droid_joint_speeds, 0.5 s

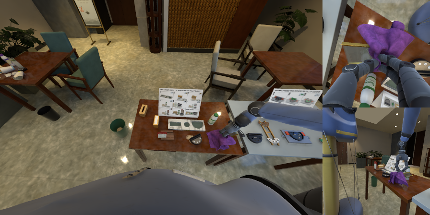R joints 76 73 -113 115 -55 -24 11, 534 -507 893, 9 -5 -99, -44 90 -9, 0, tips 0 -4 176, 15 14 178, -15 16 176. Torso joints 935. Base. Camera 129 -5 1742, 59 5 -80, 8 -100 -1

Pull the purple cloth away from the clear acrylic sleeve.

[-0.08, 0.11, -0.12, 0.18, 0.49, -0.52, -0.55, 1.00, 0.000, 0.000, 0.000, 0.000, 0.000, 0.000, 0.000, 0.000, 0.000, 0.000, 0.000, 0.000, 0.000]
